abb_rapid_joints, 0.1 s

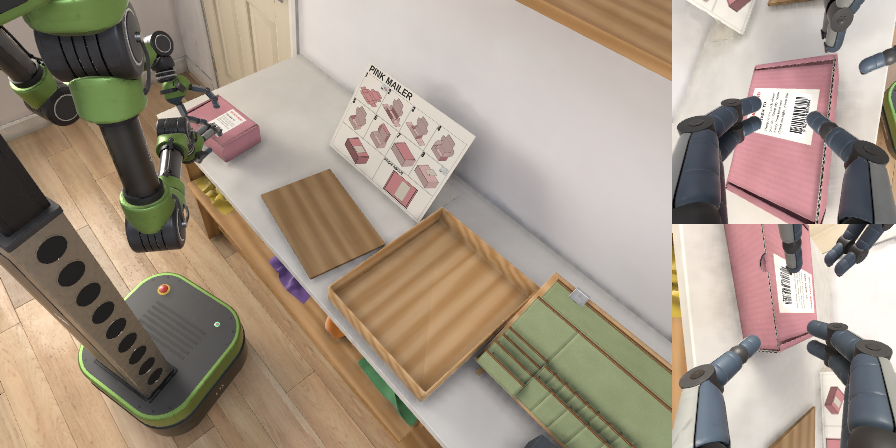R joints -40 -16 104 -1 -65 39, 441 1 98, 84 16 -51, 53 -16 83, 47, tips 0 -33 146, 12 31 147, -12 31 147. L joints 1 8 84 31 -111 -25, 518 76 121, 30 -70 -65, -86 9 -49, 46, tips 0 32 146, 12 -31 147, -12 -31 147. Torso joints 731. Base. Camera -268 -845 1089, 52 29 -80, 53 -85 4
T_ROB_R: MoveAbsJ [-39.9,-16.3,103.9,-1.3,-65.2,39.1], vmax, fine, tool0;
T_ROB_R: g_MoveTo 47.2;
T_ROB_R: Set_thumb [0.0,-33.0,145.9];
T_ROB_R: Set_index [11.5,31.4,146.5];
T_ROB_R: Set_middle [-11.5,31.2,146.7];
T_ROB_L: MoveAbsJ [0.6,7.6,84.4,30.6,-111.2,-25.0], vmax, fine, tool0;
T_ROB_L: g_MoveTo 46.3;
T_ROB_L: Set_thumb [0.0,32.5,145.5];
T_ROB_L: Set_index [11.5,-30.9,146.9];
T_ROB_L: Set_middle [-11.5,-30.9,146.8];
Set_torso [731.3];
Set_base [0.0,0.0,0.0];

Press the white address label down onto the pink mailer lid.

T_ROB_R: MoveAbsJ [-39.1,-17.0,106.9,-3.2,-69.7,38.6], vmax, fine, tool0;
T_ROB_R: g_MoveTo 60.2;
T_ROB_R: Set_thumb [0.0,-39.2,145.6];
T_ROB_R: Set_index [11.5,38.2,146.3];
T_ROB_R: Set_middle [-11.5,38.1,146.5];
T_ROB_L: MoveAbsJ [3.6,5.0,92.4,21.2,-112.0,-28.3], vmax, fine, tool0;
T_ROB_L: g_MoveTo 59.9;
T_ROB_L: Set_thumb [0.0,38.7,145.3];
T_ROB_L: Set_index [11.5,-38.4,146.7];
T_ROB_L: Set_middle [-11.5,-38.3,146.5];
